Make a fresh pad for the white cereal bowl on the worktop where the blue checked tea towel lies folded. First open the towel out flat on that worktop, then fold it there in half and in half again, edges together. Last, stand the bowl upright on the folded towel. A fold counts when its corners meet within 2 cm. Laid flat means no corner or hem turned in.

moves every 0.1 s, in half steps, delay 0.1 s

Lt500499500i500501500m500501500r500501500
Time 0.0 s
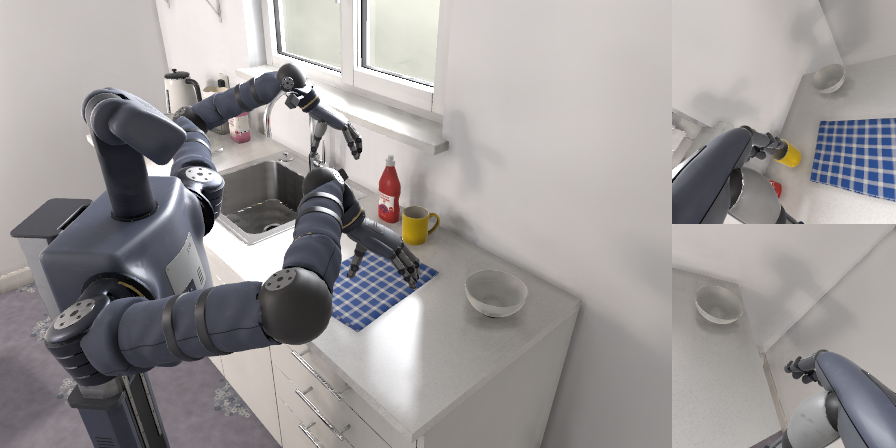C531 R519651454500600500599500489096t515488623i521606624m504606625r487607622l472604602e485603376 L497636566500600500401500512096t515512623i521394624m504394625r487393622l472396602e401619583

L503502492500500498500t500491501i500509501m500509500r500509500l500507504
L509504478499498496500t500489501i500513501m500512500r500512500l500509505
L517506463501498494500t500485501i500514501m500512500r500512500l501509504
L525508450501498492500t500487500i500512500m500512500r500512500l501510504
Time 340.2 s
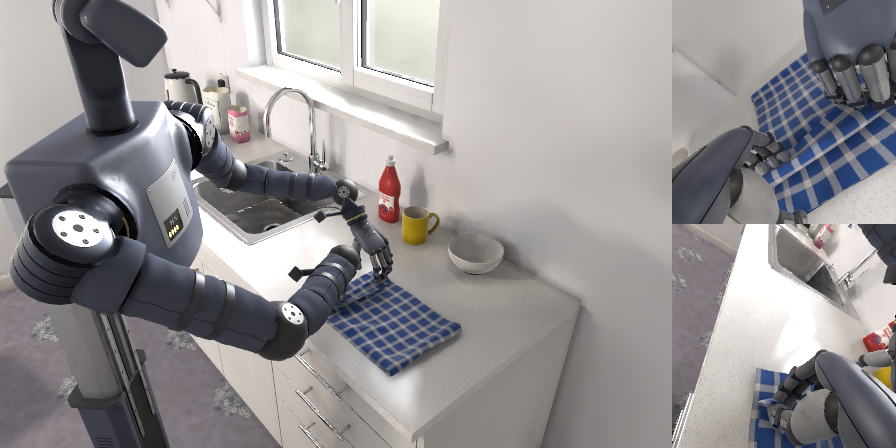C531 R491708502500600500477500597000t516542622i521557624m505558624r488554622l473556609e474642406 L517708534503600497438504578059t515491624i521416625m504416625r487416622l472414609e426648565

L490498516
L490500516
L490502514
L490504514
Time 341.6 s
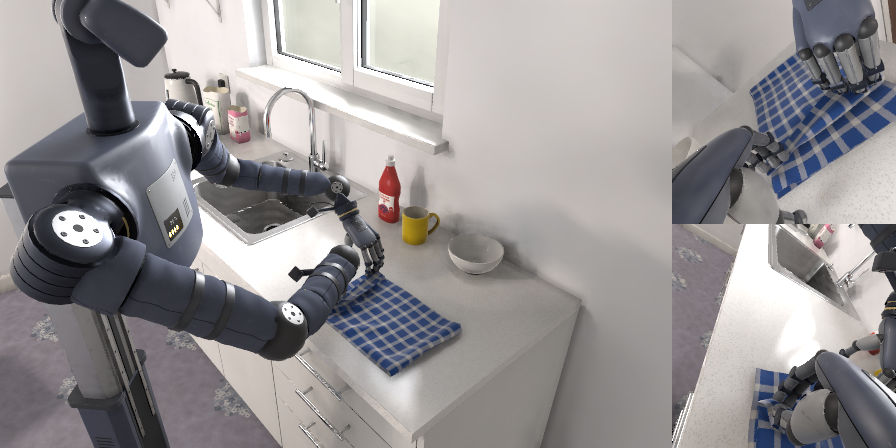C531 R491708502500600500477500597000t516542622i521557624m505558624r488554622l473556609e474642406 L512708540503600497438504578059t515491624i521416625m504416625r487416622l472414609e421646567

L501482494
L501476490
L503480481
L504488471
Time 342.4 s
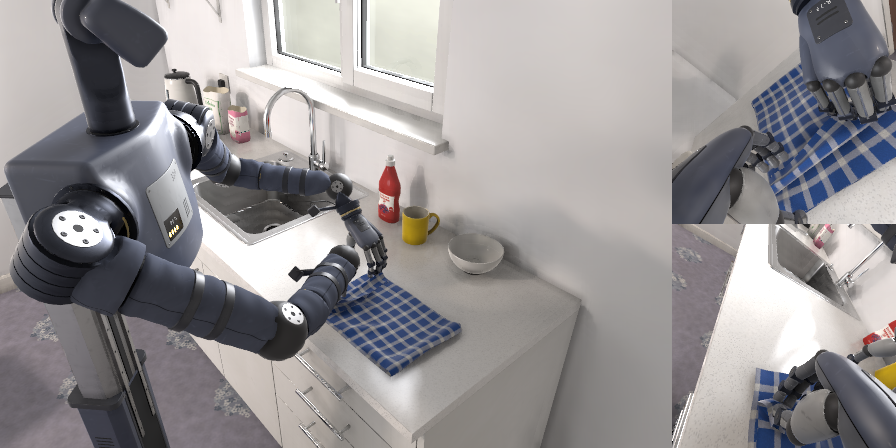C531 R491708502500600500477500597000t516542622i521557624m505558624r488554622l473556609e474642406 L514703532502600497438504578059t515491624i521416625m504416625r487416622l472414609e423646567

L507508467
L508510469
L506510473
L505510479
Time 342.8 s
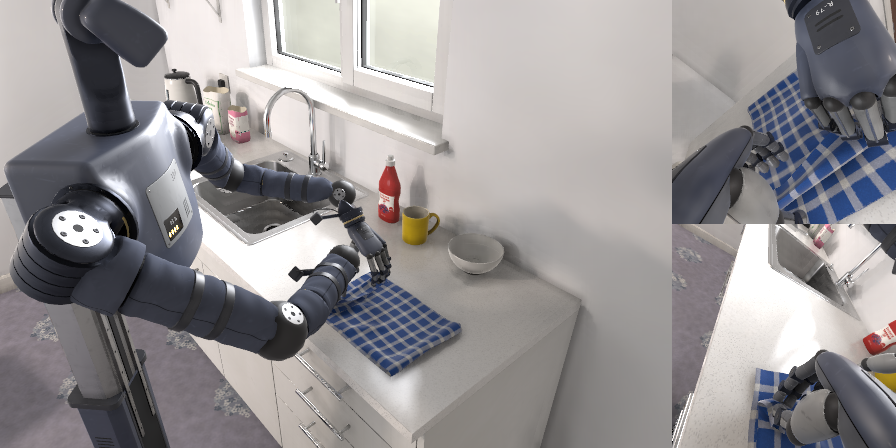C531 R491708502500600500477500597000t516542622i521557624m505558624r488554622l473556609e474642406 L516705525502600497438504578059t515491624i521416625m504416625r487416622l472414609e425648564

L504508487
L503504492
hold
hold
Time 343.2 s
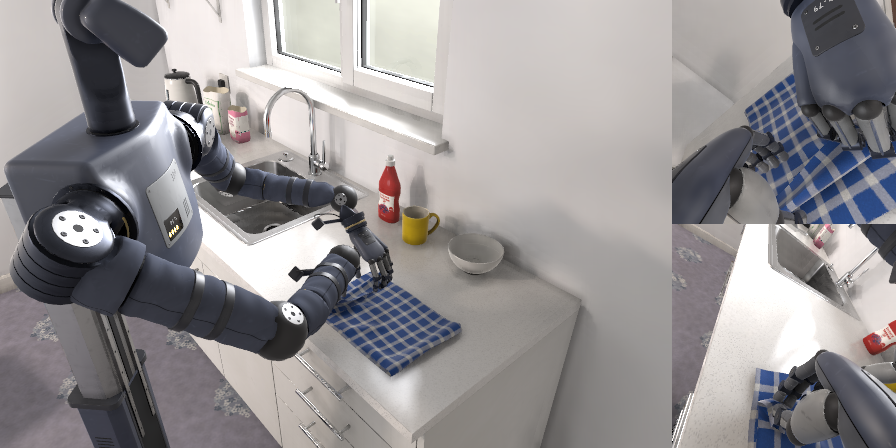C531 R491708502500600500477500597000t516542622i521557624m505558624r488554622l473556609e474642406 L517707522502600497438504578059t515491624i521416625m504416625r487416622l472414609e426650563

hold
R500496498
R501490496
R505482493 L500500500
R507478493e513484490
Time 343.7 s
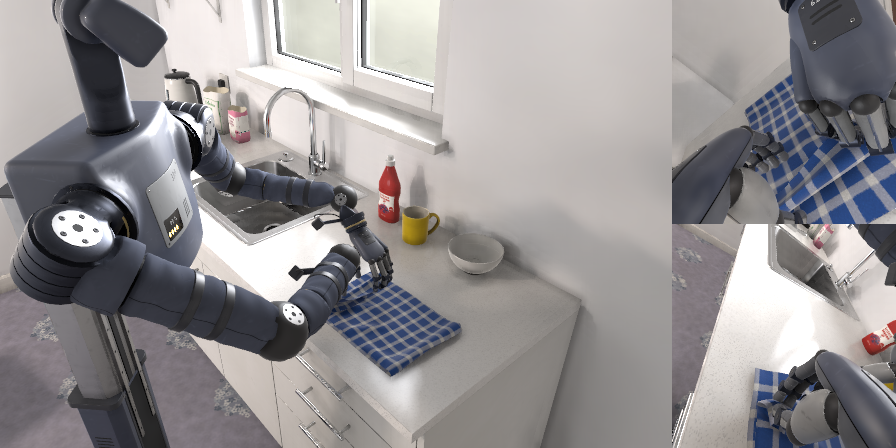C531 R491707501500600500477500597000t516542622i521557624m505558624r488554622l473556609e474641406 L517707522503600497438504578059t515491624i521416625m504416625r487416622l472414609e426650563

R511474492
R511474492
R509478493
R505482493
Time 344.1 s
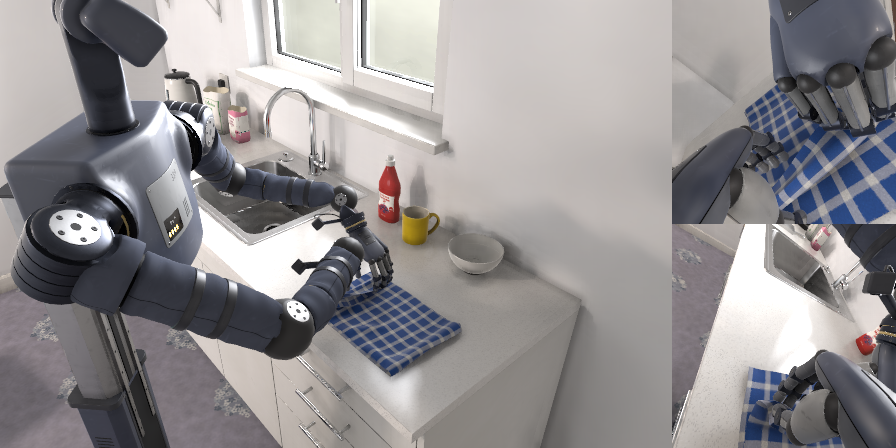C531 R493701500500600500477500597000t516542622i521557624m505558624r488554622l473556609e477638404 L517707522503600497438504578059t515491624i521416625m504416625r487416622l472414609e427650563

R503486493
R503490495
hold
hold
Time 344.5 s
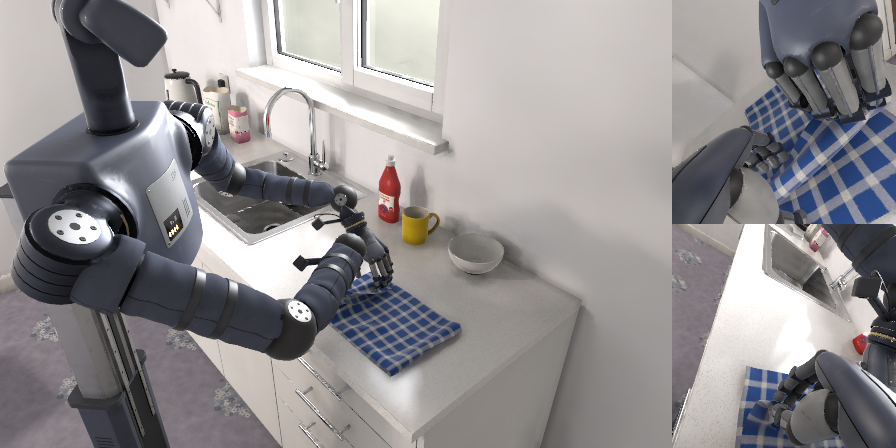C531 R494699498500600500477500597000t516542622i521557624m505558624r488554622l473556609e478637402 L517707522503600497438504578059t515491624i521416625m504416625r487416622l472414609e427650563

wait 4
R498504502 L502494502t500497500i500503500m500503500r500503500l500502500
R496510503 L505488505502500502500t500488500i500511500m500511500r500511500l500510500
R492516503 L509482509t500487500i500512500m500512500r500512500l500511500
R493522505 L513478508505500503500t500489500i500512500m500512500r500512500l500510500
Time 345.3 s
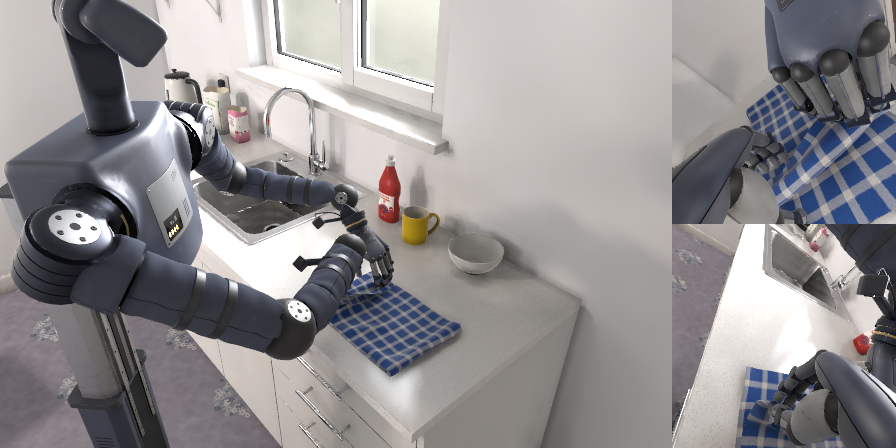C531 R494700499500600500477500597000t516542622i521557624m505558624r488554622l473556609e478637402 L517705523502600498438503578053t515487624i521420625m504420625r487419622l472417610e427650563

R491524507 L520484501507500507500t500492500i500505500m500505500r500505500
R491522505 L527492494512500510500t500498500i500504500m500505500r500505500l500504500
R494516503 L533496489514500510500t500497500i500503500l500504500
R496512503 L534498485514500510500t500499500i500502500m500501500
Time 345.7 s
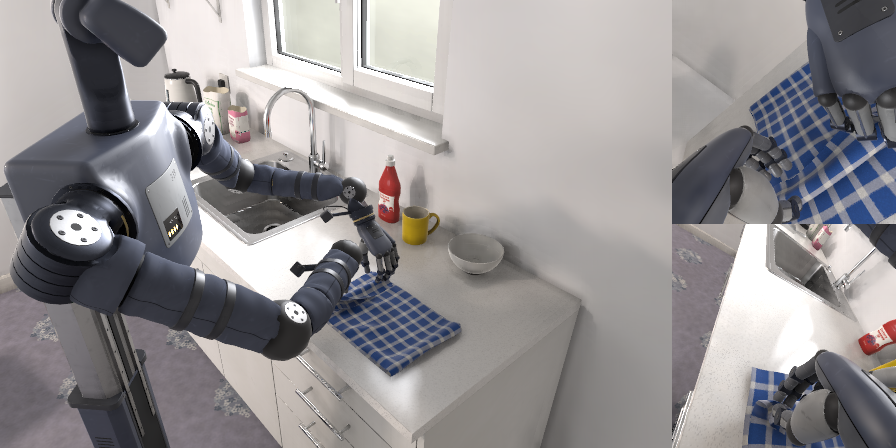C531 R492705500500600500477500597000t516542622i521557624m505558624r488554622l473556609e476640404 L521702523497600503438496578030t515476624i521430625m504431625r487430622l472427610e434649563

R494510503 L532500483514500510500t500493498i500504499m500502499
R494510503 L532502483514500512500t500499500i500501500m500501500
R496508503 L530506482514500512500t500496499i500502500m500502500
R497506505 L527510478514500510500t500501500i500499500m500499500
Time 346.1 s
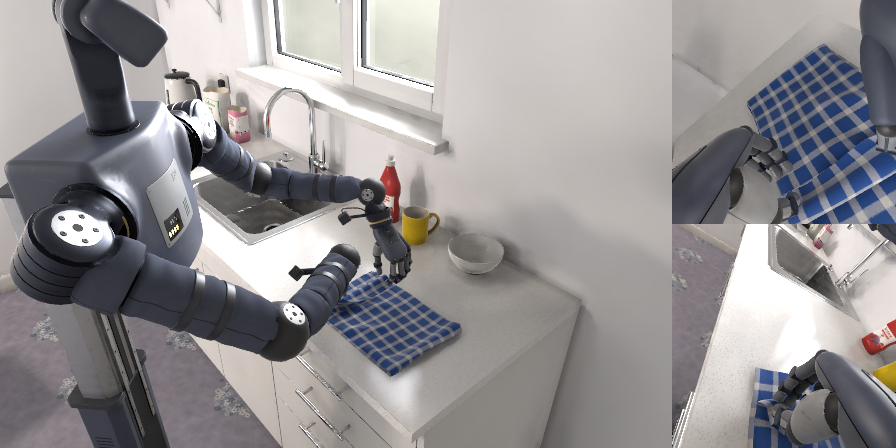C531 R491707501500600500477500597000t516542622i521557624m505558624r488554622l473556609e475641405 L528702521488598514439482577023t515472623i521434625m504433625r487433622l472430610e446649558

R496504503 L521512479511500506500t500501500i500499500m500499500
R498504502 L516512484509500505500t500502501
L508510489507502505500
R498502502 L505506493
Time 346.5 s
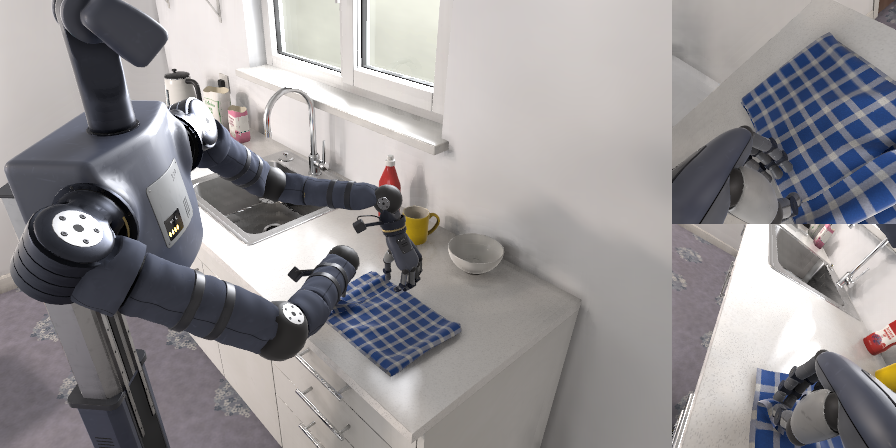C531 R491708502500600500477500597000t516542622i521557624m505558624r488554622l473556609e474641406 L533705517482596522440471575025t515473624i521433625m504433625r487433622l472430610e455651552

L501504496502500500500
hold
hold
L498502502
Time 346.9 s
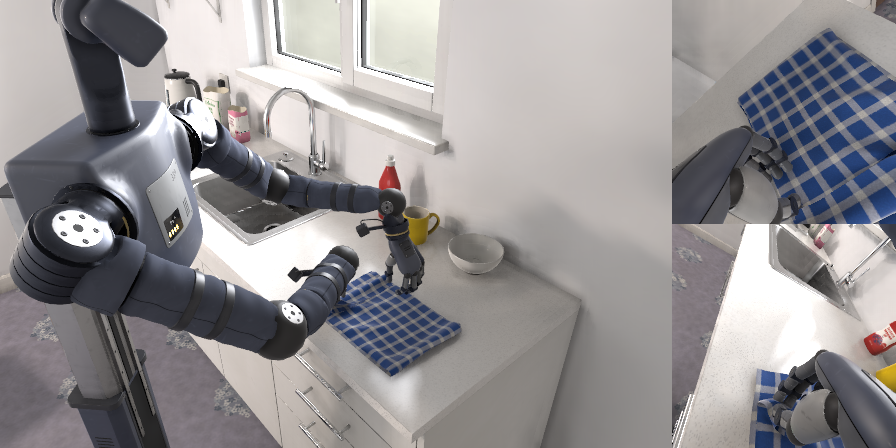C531 R490709502500600500477500597000t516542622i521557624m505558624r488554622l473556609e474642407 L534706516481595524441469575025t515473624i521433625m504433625r487433622l472430610e457651550

L497506505498500498500
L495510507496500499500
L493512507495500497500
L489512510495500497500
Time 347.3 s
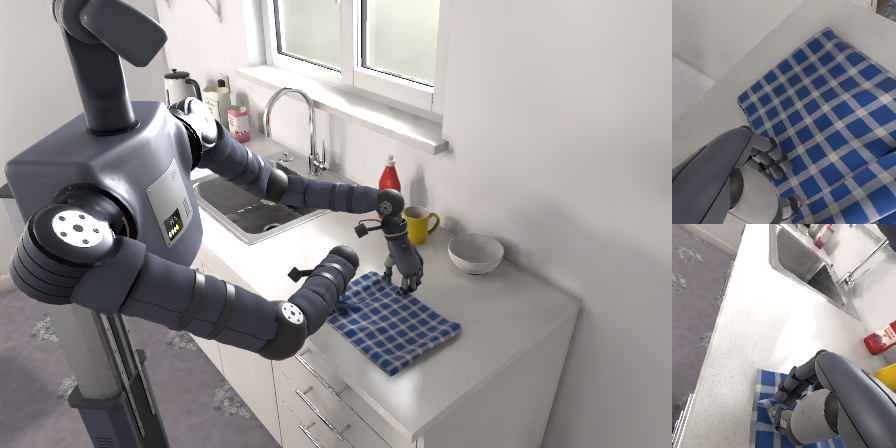C531 R491709502500600500477500597000t516542622i521557624m505558624r488554622l473556609e474642407 L533707517482596523441471575025t515473624i521433625m504433625r487433622l472430610e456651551

L490510512495500497500
L490506514495500497500
L488504516
L486502516
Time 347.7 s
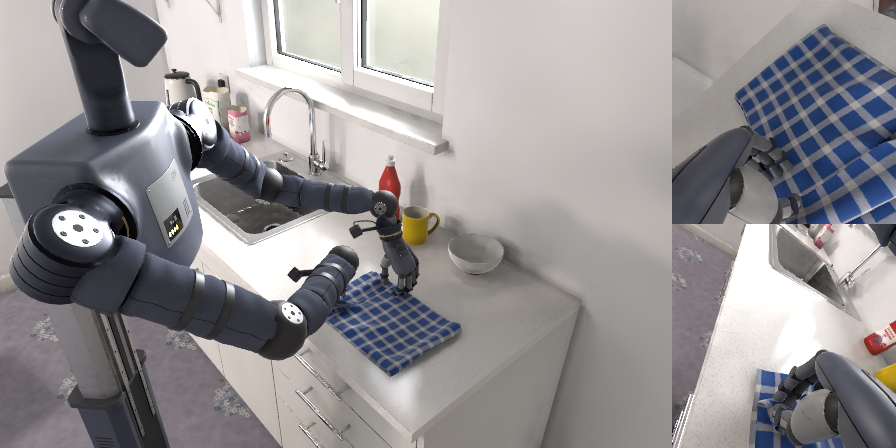C531 R491709502500600500477500597000t516542622i521557624m505558624r488554622l473556609e474642407 L531709519484597519440475576025t515473624i521433625m504433625r487433622l472430610e452651553

L488500516
L490500516502500502500
L488500516505500503500
L488500516505500503500
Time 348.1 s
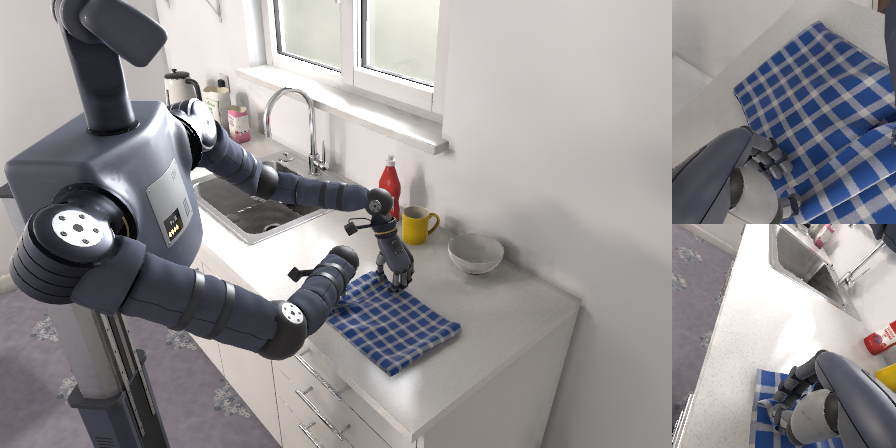C531 R490709502500600500477500597000t516542622i521557624m505558624r488554622l473556609e474642407 L529710523484597520440475576025t515473624i521433625m504433625r487433622l472430610e449650556

L488500514505500503500
L488502514505500503500
L488502514505500505500
L490502512505500505500
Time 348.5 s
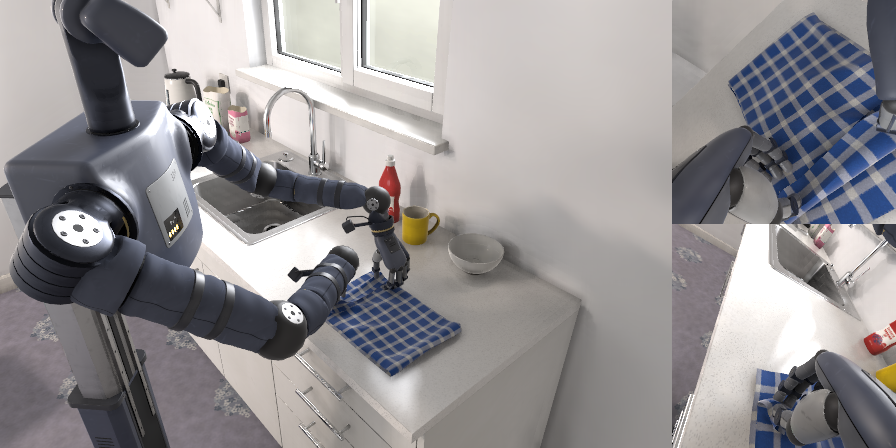C531 R491709502500600500477500597000t516542622i521557624m505558624r488554622l473556609e474642407 L526710526482596523441471575025t515473624i521433625m504433625r487433622l472430610e448649558

L491502507505500503500
L493502505
L496500503502500502500
hold
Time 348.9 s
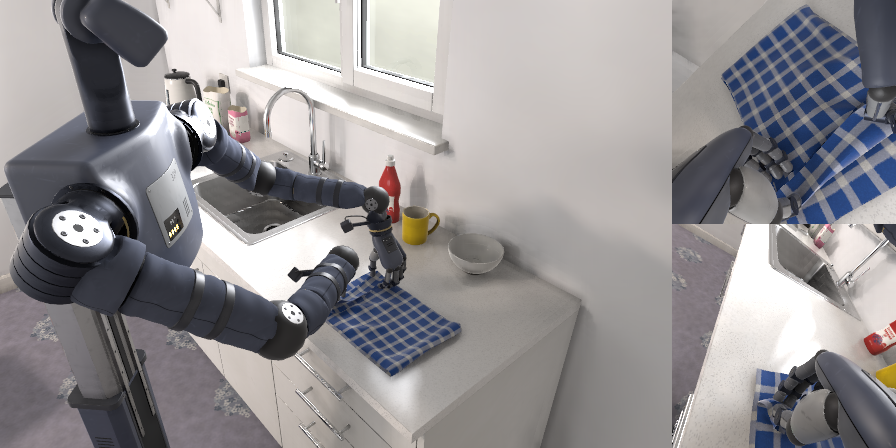C531 R491709502500600500477500597000t516542622i521557624m505558624r488554622l473556609e474642407 L524710529479594526442467574025t515473624i521433625m504433625r487433622l472430610e447649559

hold
hold
L498496500
L496494503502500500500
L495494507502500502500
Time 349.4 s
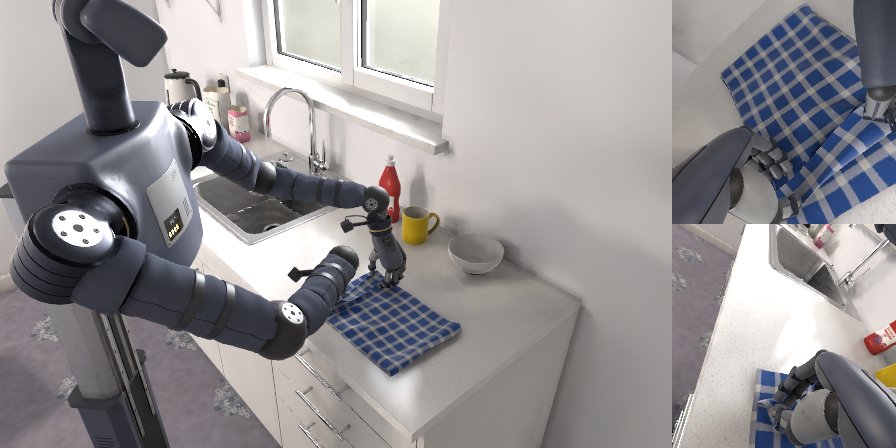C531 R491709502500600500477500597000t516542622i521557624m505558624r488554622l473556609e474642407 L523710529478594527442466574025t515473624i521433625m504433625r487433622l472430610e447648559

L492494511503500504500
L490494514
L488496514502500502500
L488498514
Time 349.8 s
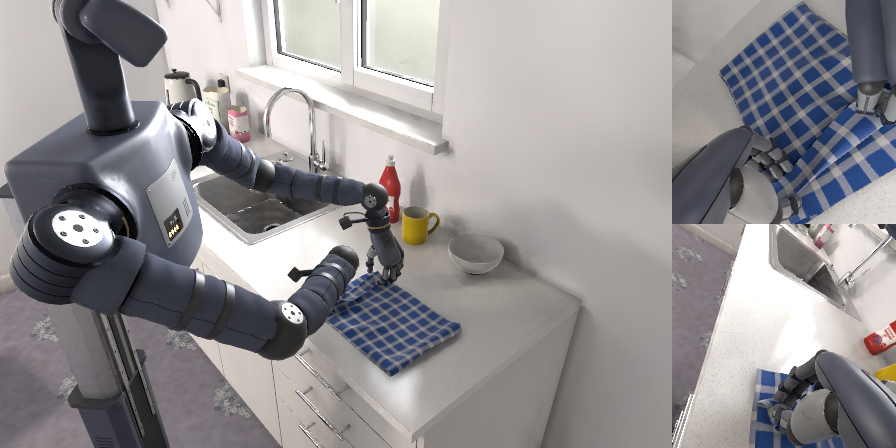C531 R491709502500600500477500597000t516542622i521557624m505558624r488554622l473556609e474642407 L522709531477593528442464573025t515473624i521433625m504433625r487433622l472430610e446647560

L488498514
L488500514
L488502516
L486502516
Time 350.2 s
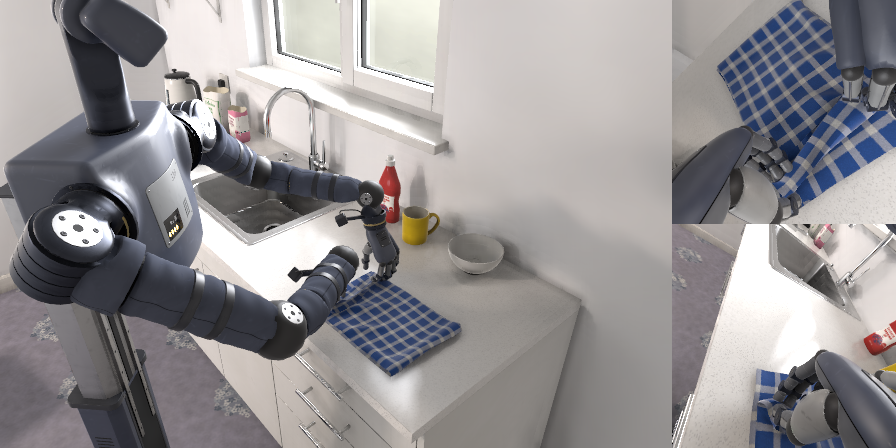C531 R491709502500600500477500597000t516542622i521557624m505558624r488554622l473556609e474642407 L519708534477593529443463573025t515473624i521433625m504433625r487433622l472430610e444646563

L486502516
L486502516
L484502516
L486502516
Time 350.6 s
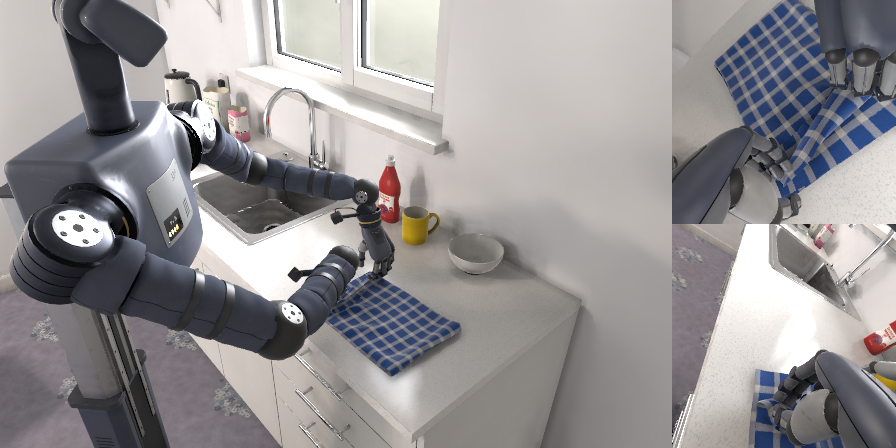C531 R491709502500600500477500597000t516542622i521557624m505558624r488554622l473556609e474642407 L516709538477593529443463573025t515473624i521433625m504433625r487433622l472430610e441644565

L486504516
L490504514i500499501
L491502509
L495500507
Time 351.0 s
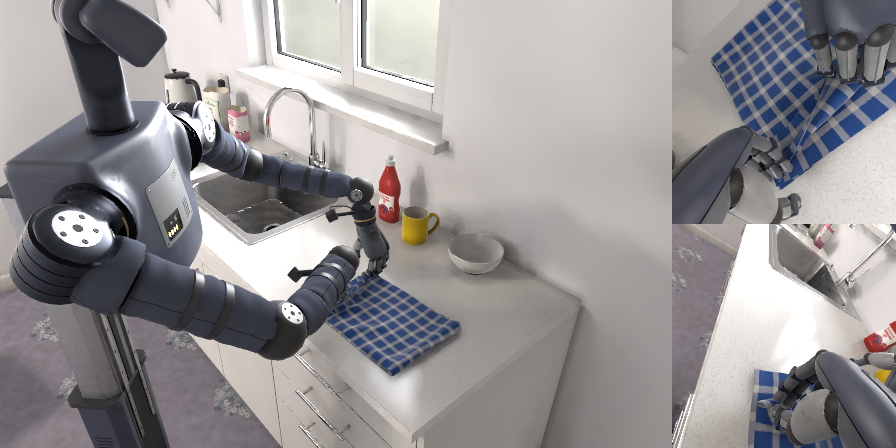C531 R490709502500600500477500597000t516542622i521557624m505558624r488555622l473556609e474642407 L513709541477593529443463573026t515473624i521433625m504433625r487433622l472430610e438643567

L497500505
hold
hold
hold
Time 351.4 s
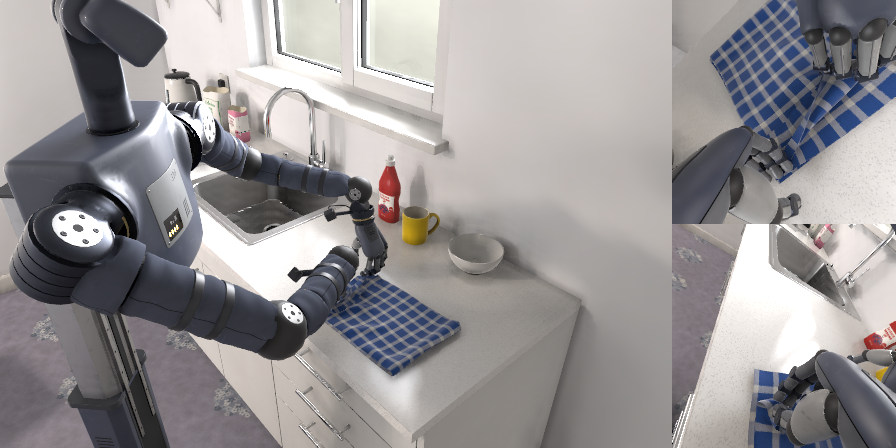C531 R491709502500600500477500597000t516542622i521557624m505558624r488554622l473556609e474642407 L512710542477593529443463573026t515473624i521432626m504433625r487433622l472430610e437642568

Ri500497499
R500498500t500499500i500500499m500502500r500503500l499503500
Rt500488502i500509501m499509501r500512501l500508501
R498498500t499479503i500517501m500514501r500516500l500517500
Rt499478502i500517501m500514501r500518500l500517500
Rm500511500
Rl500507499
